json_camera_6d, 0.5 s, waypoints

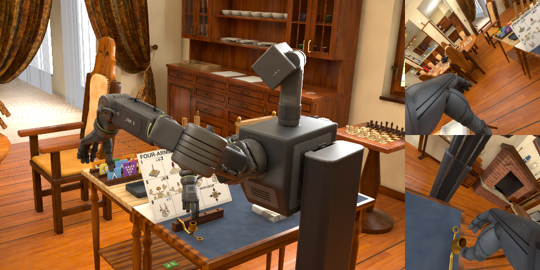R -33 307 1811, 0 96 28, 15 28 -95, 37, tips 12 14 105, 20 64 106, 6 65 106, -8 34 55, -18 33 50. L -276 78 1274, -3 96 28, 71 22 -67, 81, tips 13 10 103, 18 -89 104, 3 -90 105, -11 -90 102, -24 -88 86. Base. Camera 918, 3 -96 -28
{"right": {"position": [-0.033, 0.307, 1.811], "rotation": [0.988, -0.039, 0.147, 0.152, 0.275, -0.949], "gripper": 0.037, "thumb": [0.012, 0.014, 0.105], "index": [0.020, 0.064, 0.106], "middle": [0.006, 0.065, 0.106], "ring": [-0.008, 0.034, 0.055], "little": [-0.018, 0.033, 0.050]}, "left": {"position": [-0.276, 0.078, 1.274], "rotation": [0.701, -0.185, 0.689, 0.713, 0.215, -0.668], "gripper": 0.081, "thumb": [0.013, 0.010, 0.103], "index": [0.018, -0.089, 0.104], "middle": [0.003, -0.090, 0.105], "ring": [-0.011, -0.090, 0.102], "little": [-0.024, -0.088, 0.086]}, "base": [0.000, 0.000, 0.000]}

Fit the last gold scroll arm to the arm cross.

{"right": {"position": [-0.037, 0.348, 1.824], "rotation": [0.978, -0.032, 0.207, 0.207, 0.283, -0.936], "gripper": 0.037, "thumb": [0.012, 0.014, 0.105], "index": [0.020, 0.064, 0.106], "middle": [0.006, 0.065, 0.106], "ring": [-0.008, 0.034, 0.056], "little": [-0.018, 0.033, 0.050]}, "left": {"position": [-0.276, 0.077, 1.275], "rotation": [0.701, -0.184, 0.689, 0.712, 0.215, -0.668], "gripper": 0.081, "thumb": [0.013, 0.010, 0.103], "index": [0.018, -0.089, 0.104], "middle": [0.003, -0.090, 0.105], "ring": [-0.011, -0.090, 0.102], "little": [-0.024, -0.088, 0.086]}, "base": [0.000, 0.000, 0.000]}
